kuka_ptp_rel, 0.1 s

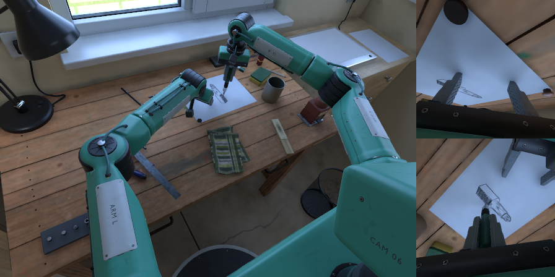R joints 87 36 -80 66 -95 97 -120, 734 -305 100, -1 1 -100, 51 86 0, 14. L joints 81 -3 -90 58 75 -52 11, 736 -193 18, 35 -44 -82, 79 62 0, 79. Torso joints 476. Base. Camera 158 205 699, 46 -39 -80, -48 -87 14

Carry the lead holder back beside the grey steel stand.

R: PTP_REL {A1 0.11, A2 -0.14, A3 0.01, A4 -0.35, A5 0.00, A6 0.07, A7 -0.20}
R: GRIP(0.0)
L: GRIP(79.6)
